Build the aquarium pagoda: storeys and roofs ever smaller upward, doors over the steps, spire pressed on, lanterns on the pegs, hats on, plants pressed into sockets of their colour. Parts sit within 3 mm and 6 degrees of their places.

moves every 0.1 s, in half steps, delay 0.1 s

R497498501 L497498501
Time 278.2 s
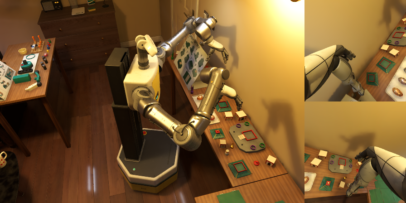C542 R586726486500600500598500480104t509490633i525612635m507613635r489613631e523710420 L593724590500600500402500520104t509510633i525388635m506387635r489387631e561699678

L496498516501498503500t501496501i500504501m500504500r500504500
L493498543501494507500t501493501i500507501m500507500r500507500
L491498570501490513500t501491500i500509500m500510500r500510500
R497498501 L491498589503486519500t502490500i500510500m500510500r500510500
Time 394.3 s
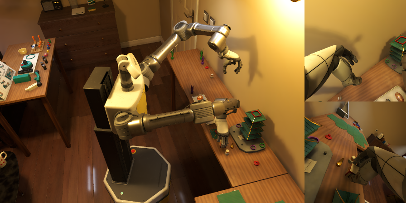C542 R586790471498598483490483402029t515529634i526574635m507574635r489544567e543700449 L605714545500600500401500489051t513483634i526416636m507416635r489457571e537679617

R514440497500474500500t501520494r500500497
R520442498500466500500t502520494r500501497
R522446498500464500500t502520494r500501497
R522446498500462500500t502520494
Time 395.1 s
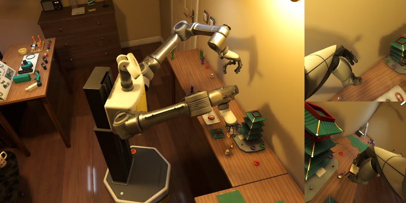C542 R595767471506599484535483408029t515528634i526573636m507574635r489546561e536680443 L605714545500600500401500489051t513483634i526416636m507416635r489457571e537679617

R522446498500464500500t502520494
R522446498501464498500t502520495
R523448497501462498500t502520495
R523448497501462498500t502520494
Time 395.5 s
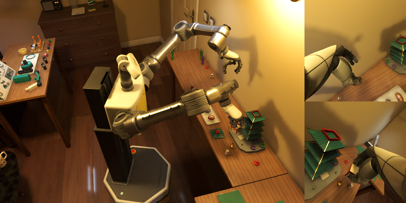C542 R601756471510598486559483421029t515528634i526573635m507574635r489546560e532673437 L605714545500600500401500489051t513483634i526416636m507416635r489457571e537679617

R522446498501462498500t502520494i499491498e479478467
R522448498500462500500t502520494e480482466
R522450498500462500500t502520494e483490463
R526452500503462499500t502520494m499491497e486496462
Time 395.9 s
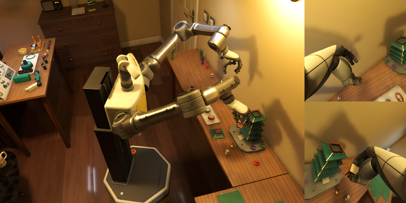C542 R606747471513598489577482439029t515528634i526573635m507574635r489546560e527667430 L605714545500600500401500489051t513483634i526416636m507416635r489457571e537679617

R527456503503462499500t501520494
R526460504501464498500t501520494
R529464508501462498500t501520494
R531470513502462501500t501520494
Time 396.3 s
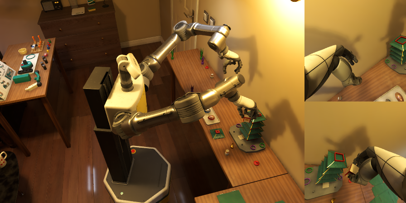C542 R613736473516598493592482466029t515528634i526574635m507574635r489546560e524666422 L605714545500600500401500489051t513483634i526416636m507416635r489457571e537679617

R534476516502462501500t501520494
R538486522503462499500t501520494
R539494527503462499500t501520494
R539498531503464499500t501520494
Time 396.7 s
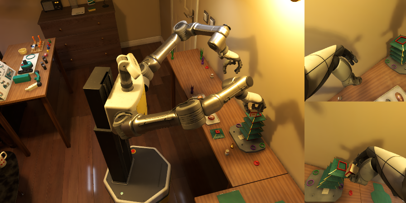C542 R621731477517599498598483494029t515528634i526574635m507574635r489546560e526672418 L605714545500600500401500489051t513483634i526416636m507416635r489457571e537679617

R535502530503468499500t501520494
R526516522503476499500t501520494
R516528513503484499500t501520494
R507520505t501520494
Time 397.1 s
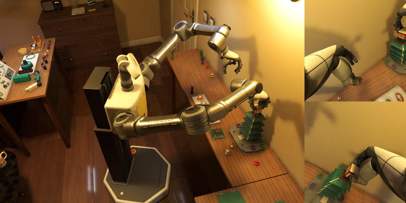C542 R629732483516599502597483517029t515528634i526574635m507574635r489546560e531681419 L605714545500600500401500489051t513483634i526416636m507416635r489457571e537679617

Rt501520494
Rt501520494
R496498498t501520494
Rt501520494
